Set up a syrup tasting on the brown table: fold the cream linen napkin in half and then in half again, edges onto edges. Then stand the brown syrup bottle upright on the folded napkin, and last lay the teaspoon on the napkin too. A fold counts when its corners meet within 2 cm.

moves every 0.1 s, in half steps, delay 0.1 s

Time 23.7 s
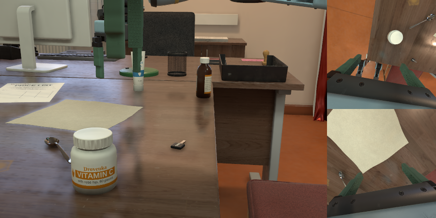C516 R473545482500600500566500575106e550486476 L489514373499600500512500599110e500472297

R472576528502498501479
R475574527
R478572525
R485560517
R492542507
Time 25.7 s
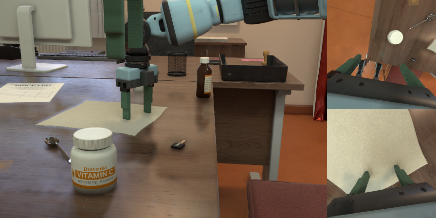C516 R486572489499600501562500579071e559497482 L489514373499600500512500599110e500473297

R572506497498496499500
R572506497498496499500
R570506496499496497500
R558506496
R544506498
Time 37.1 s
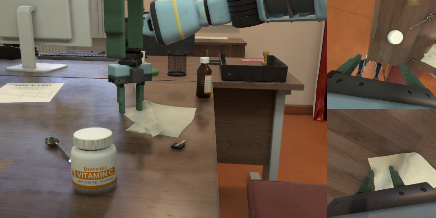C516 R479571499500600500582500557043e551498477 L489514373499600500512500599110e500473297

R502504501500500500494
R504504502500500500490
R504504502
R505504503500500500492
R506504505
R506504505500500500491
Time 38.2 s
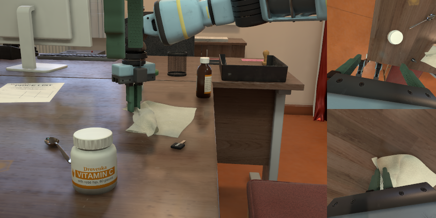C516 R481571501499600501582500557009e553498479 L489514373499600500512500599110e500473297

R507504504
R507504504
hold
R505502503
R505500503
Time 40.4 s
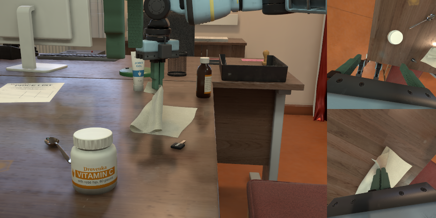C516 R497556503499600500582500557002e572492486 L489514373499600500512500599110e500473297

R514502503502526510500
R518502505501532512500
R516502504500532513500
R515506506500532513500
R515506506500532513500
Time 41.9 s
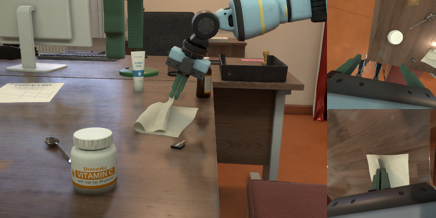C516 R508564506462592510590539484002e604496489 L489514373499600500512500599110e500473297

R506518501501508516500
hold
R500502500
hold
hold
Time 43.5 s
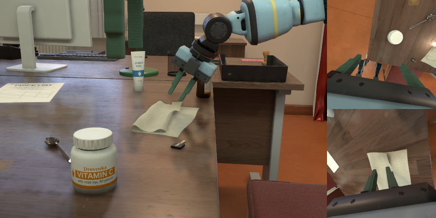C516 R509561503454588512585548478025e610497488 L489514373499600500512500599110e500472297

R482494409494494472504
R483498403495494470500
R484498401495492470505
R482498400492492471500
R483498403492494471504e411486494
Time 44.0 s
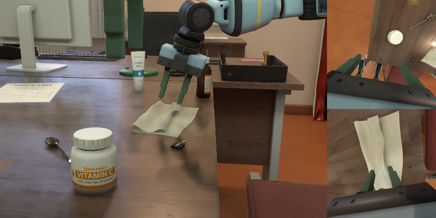C516 R505559478476597506595525482038e593495489 L489514373499600500512500599110e500472297

R484496401495494470500e404482489
R484496409496494473500e409482484
R491498444496496482500e444492487
hold
hold
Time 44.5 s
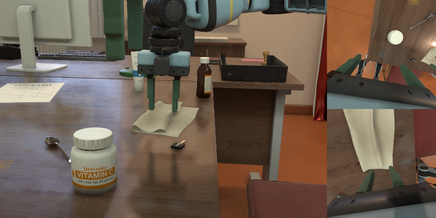C516 R501558455500600501599501487042e571492486 L489514373499600500512500599110e500473297

R502502501
R499506502
R505530512
R510554521
R507554517
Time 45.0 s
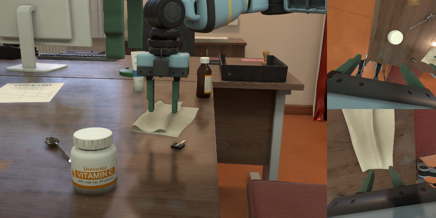C516 R502561456500600500599500487042e572492486 L489514373499600500512500599110e500472297

R501540507
R499528502
R500520500500500500495
R497510501
R496504500500500500487
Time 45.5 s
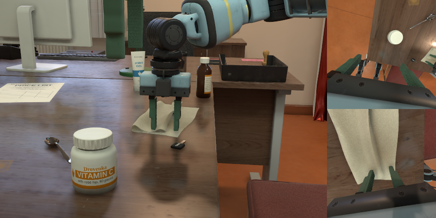C516 R503571458500600500599500487042e572495486 L489514373499600500512500599110e500472297

R495502502
R493502501500500500491
R490502502
R490502502500500500490
R490502502
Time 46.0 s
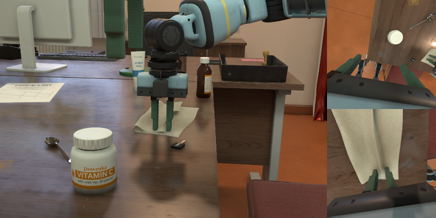C516 R501571459499600500599501487020e570496486 L489514373499600500512500599110e500472297

R490502502500500500495
R491502500500500500495
R493502501
R495502502
R496500500
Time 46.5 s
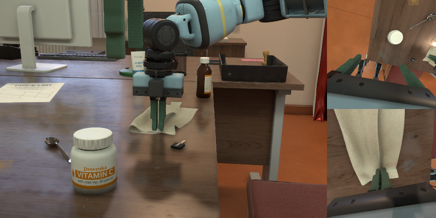C516 R498571459499600500599501487004e568496485 L489514373499600500512500599110e500472297

R496494500
R491486500
R486478502500506500500
R481476501500510500500
R487484502
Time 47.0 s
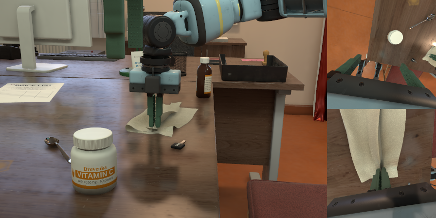C516 R496568459499600500599501485004e567495485 L489514373499600500512500599110e500472297

R495494502500502500495
hold
hold
hold
hold
R489486503500504500500
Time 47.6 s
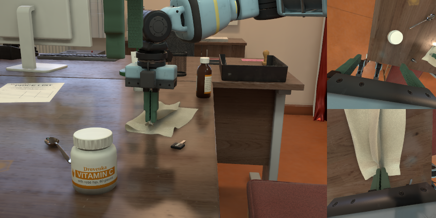C516 R494566460500600500598501482002e566495484 L489514373499600500512500599110e500472297

R477470509500506500500e487484495
R469464511500506500500
R466468514500506500500
R465474516500506500500
R463478515500504500500
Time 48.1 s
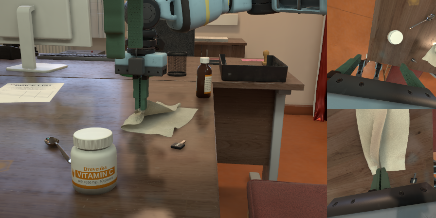C516 R487559462499600500597501477002e562492483 L489514373499600500512500599110e500472297

R460480515500504500500
R463482515500506500500
R477488509
hold
hold
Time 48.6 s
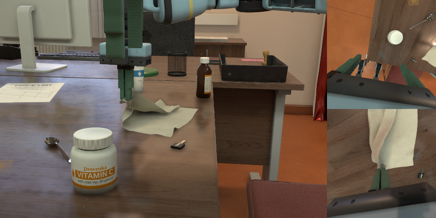C516 R479555466500600500596500473002e555491480 L489514373499600500512500599110e500472297

hold
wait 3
R506518489500502500500
R510538480500504500500
R515544476500506500500
R517540480500506500500
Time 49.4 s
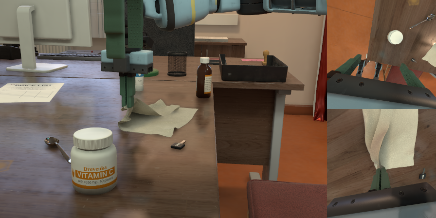C516 R481560463500600500596501471002e555492480 L489514373499600500512500599110e500472297

R520536483500504500500e507504504
R521532486500504500500
R522526489500506500500
R523524491
R514514494
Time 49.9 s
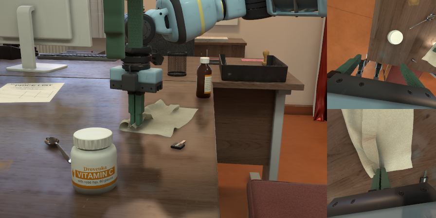C516 R486569459499600500594501467002e558494481 L489514373499600500512500599110e500472297

hold
hold
hold
R509502500
R517502498500500500520
R514502498
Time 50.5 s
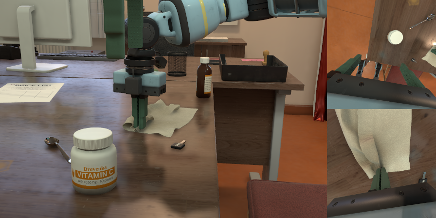C516 R488570458499600500594501467002e559495482 L489514373499600500512500599110e500472297

hold
hold
R500496500
R500476500
R502456505500500500504
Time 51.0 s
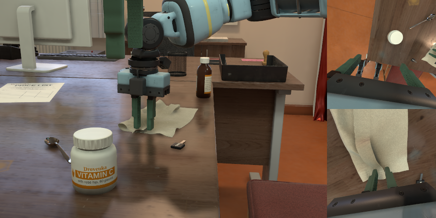C516 R490570458500600500594500467022e561495483 L489514373499600500512500599110e500472297

R510454528
R521464556500500500508
R528478580
R532490594500500500506
R536492600e549496514
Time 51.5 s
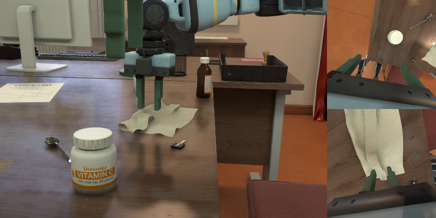C516 R494560469499600500594501467031e569493485 L489514373499600500512500599110e500472297

R536492600500500500505
R536492600
R535494593
R521494556
R506498519
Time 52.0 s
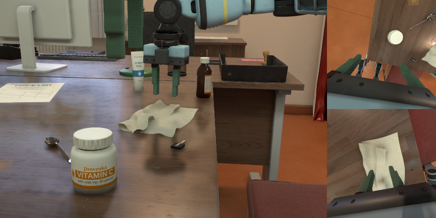C516 R503558496499600500594501467042e580493488 L489514373499600500512500599110e500472297

hold
hold
hold
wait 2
R498500499
hold
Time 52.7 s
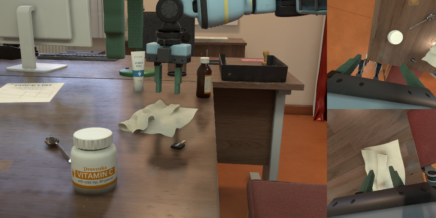C516 R504558498499600501594501467042e581493488 L489514373499600500512500599110e500472297

hold
hold
R503512504500516500504
R508526506498530499507
R511532510498534499500
R511530510500532500500
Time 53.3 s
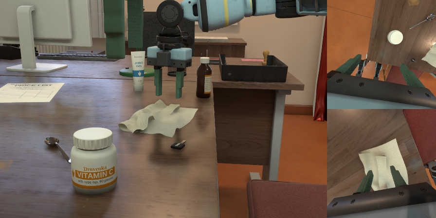C516 R505561499500600500589500454049e581494488 L489514373499600500512500599110e500472297

R508532506500524500500
R504532505500514500500
R501530503
R500524500502502501493
R502514496
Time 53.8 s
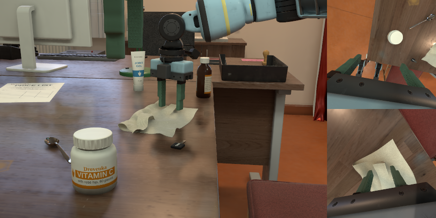C516 R506570500500600500580500440049e581496488 L489514373499600500512500599110e500472297

R505504496500500500489
R507500495
R507500495500500500490
R507500495500500500489
R507500495500500500490
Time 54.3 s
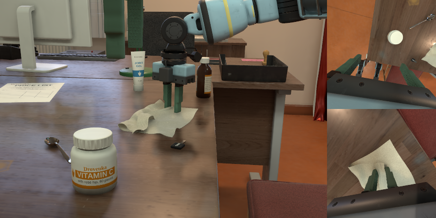C516 R508571499500600500580501440022e582496488 L489514373499600500512500599110e500472297

R507500495
R506500497500500500494
R506500497500500500494
R506504497
hold
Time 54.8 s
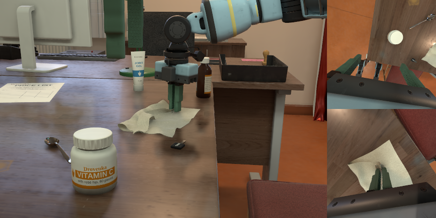C516 R510570498499600501580501440007e584496489 L489514373499600500512500599110e500472297

R504504500498498499500
R507498504498490499500
R509494509501482498500
R511494513501476498500
R515498515500472500500
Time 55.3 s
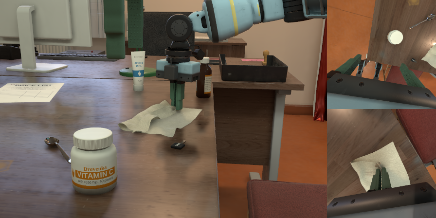C516 R511569499499600501585501448004e585496489 L489514373499600500512500599110e500472297

R516500517500472500495
R514500516500472500500
R513504514500474500500
R511508513500478500500
R507506508501486498500
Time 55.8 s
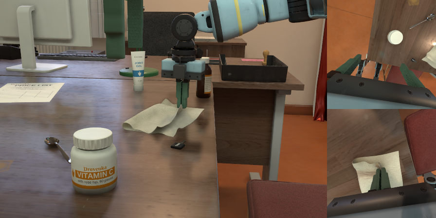C516 R515569503499600500596501471002e589496489 L489514373499600500512500599110e500472297

hold
hold
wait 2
R502506501500500500520
hold
hold
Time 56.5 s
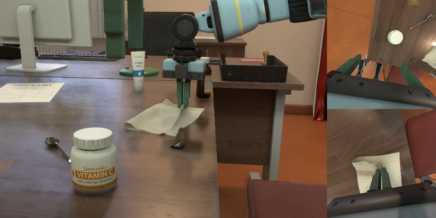C516 R515570503499600500597501475012e589496489 L489514373499600500512500599110e500472297

hold
R498494499
R498476499
R495460502500502500492
R476464512500508500500
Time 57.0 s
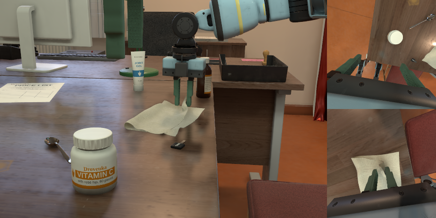C516 R515567504499600500597501475022e590496489 L489514373499600500512500599110e500472297

R452476522500514500479e447490497
R447502524499514497500e431488494
R456524520498512495500e434498488
R477536510
R492536503
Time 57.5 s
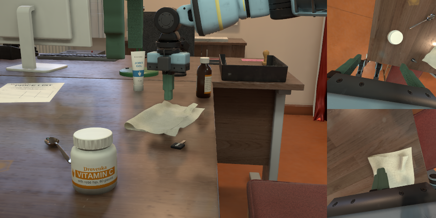C516 R504566509502600499594498465000e577494488 L489514373499600500512500599110e500472297

R499530502
R500522500499500502514
R508512497500500500500
R513504496500500500528
R516504495
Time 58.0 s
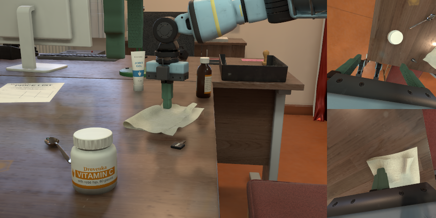C516 R505571508502600500594498465000e575496487 L489514373499600500512500599110e500472297

R516504495500500500540
R517504493500500500540
R516504495500500500540
R516504495500500500528
R516504495500500500528
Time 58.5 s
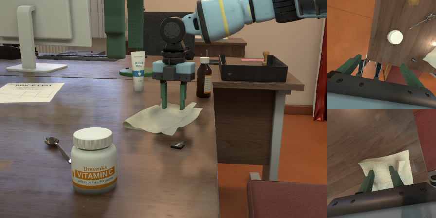C516 R509571507501600500594499465049e580496488 L489514373499600500512500599110e500472297

R516504495
R516504495499500497515
R516504495
R516504495500500500515
R519504494
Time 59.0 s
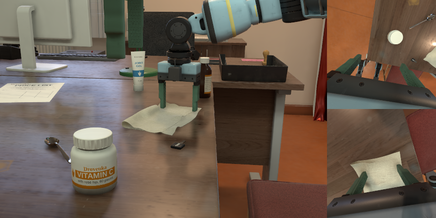C516 R513571505501600500594499465091e584496489 L489514373499600500512500599110e500472297

R516504495499500497500
hold
R505502498
R504492500
R505480498
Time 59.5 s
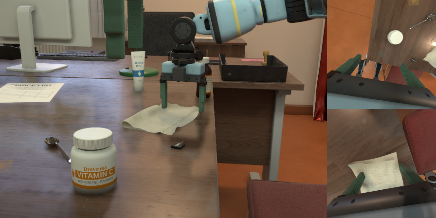C516 R515571504501600500594499465098e587496489 L489514373499600500512500599110e500472297

R504466493500500500500
R505456487501500503500
R506450485
R506450485501500503500
R504470488
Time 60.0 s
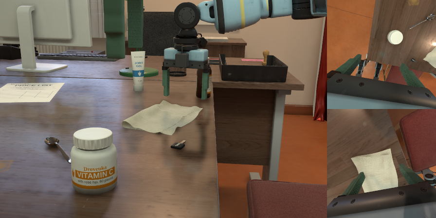C516 R516560502500600500594500465098e591495489 L489514373499600500512500599110e500472297

R502490496
hold
R500500500
R494500495500500500477
R467504469500502500500
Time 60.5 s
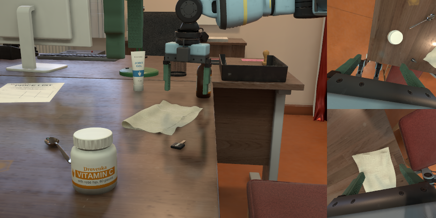C516 R517558501499600500594501465098e593494489 L489514373499600500512500599110e500472297

R436510444499502497461
R421512432499502497500e421494492
R421512432500502500467e418492489
R421510432500502500500e419494483
R422510433500504500470e419496478
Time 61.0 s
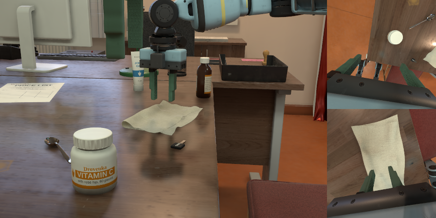C516 R499560485501600500593499463031e577493488 L489514373499600500512500599110e500472297

R422510430498504499500
R426514434498502499485
R445524449
R473532470
R496530487
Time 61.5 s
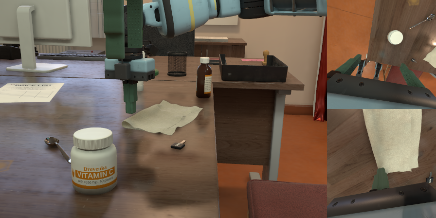C516 R481565469502600499592498461000e556494480 L489514373499600500512500599110e500472297

R509520491500500500500
R516514495
R514512494
R509514496
R505516498500500500514
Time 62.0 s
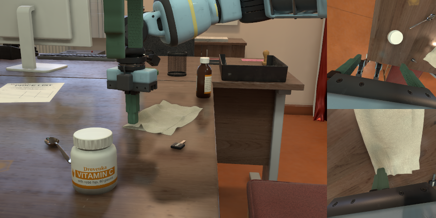C516 R483570467502600499592498461000e556496480 L489514373499600500512500599110e500472297

R510512498
R513504496500500500526
R516506495
R517504493500500500516
R517504493
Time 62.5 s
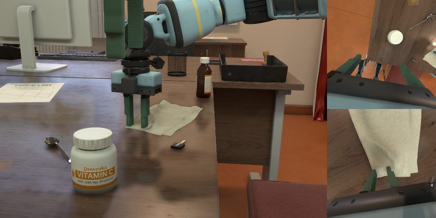C516 R486571465501600499592499461036e558497481 L489514373499600500512500599110e500472297

R517504493501500498516
R517504493
R517504493500500500517e509492505
R519504494
R519502494500500500516
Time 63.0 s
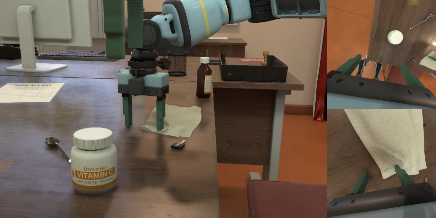C516 R491572464501600499592498461074e561496483 L489514373499600500512500599110e500472297

R516502495
R514502494500500500516
R517502493
R517502493
hold
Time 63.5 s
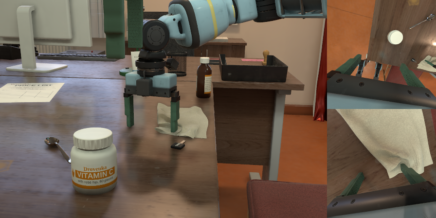C516 R495572462502600499592498461104e565495484 L489514373499600500512500599110e500472297

R503500499
R500490500
R500478500
R501464494
R504456488501500503500
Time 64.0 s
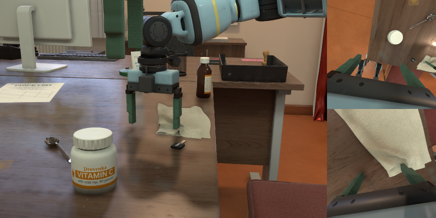C516 R496568461502600499592498461104e566495485 L489514373499600500512500599110e500472297

R507450483503500504500
R507450483
R504470488
hold
R500500500
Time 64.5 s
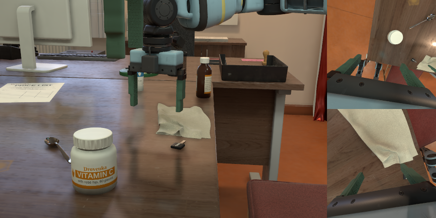C516 R497558458500600500592500461104e569492485 L489514373499600500512500599110e500472297

hold
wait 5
R529516488499492502474
R558534476501482503460
R566542473502480501460
R555540477500482500472
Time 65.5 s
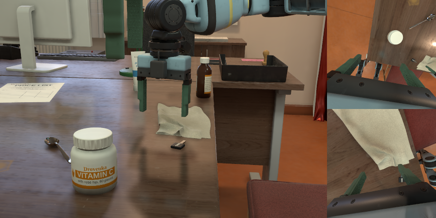C516 R503561455499600500594501467084e573494487 L489514373499600500512500599110e500472297

R534540486
R512534495
R501526498e494500499
R500518500500500500506e492496498
R496508503
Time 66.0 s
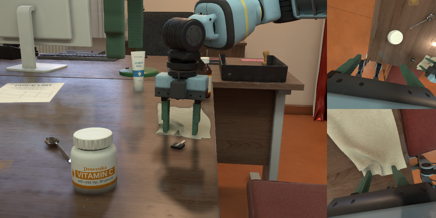C516 R511571452499600500597501475056e577496488 L489514373499600500512500599110e500472297

R495508502500500500513
R492508503
R492508503500500500508
R491508504
R492506503
